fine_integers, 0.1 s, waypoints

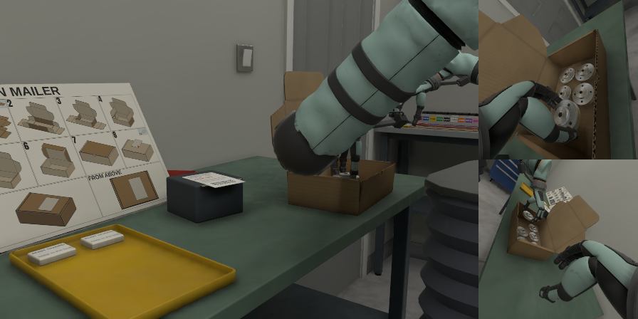R 438 -400 166, 9 19 -98, 45 87 21, 44, tips 13 11 105, 18 68 105, 4 67 105. L 409 -75 70, 0 1 -100, -83 55 1, 48, tips 13 -9 105, 18 -69 105, 4 -69 105. Base. Camera -114 760 276, 70 -69 -18, -70 -71 0
43763,-39981,16623,7240,29920,3162,4423,1275,1059,10482,1783,6750,10506,360,6734,10507,40884,-7462,6957,-14871,27667,103,4799,1330,-868,10454,1847,-6913,10544,380,-6942,10549,0,0,0

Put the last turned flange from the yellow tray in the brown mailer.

43778,-39868,16664,7150,29948,3127,4385,1273,1066,10483,1849,6757,10489,358,6695,10502,40839,-7551,3306,-14654,27787,14,3378,1607,-4456,9454,1710,-4607,10104,437,-5617,10248,2,-3,-1
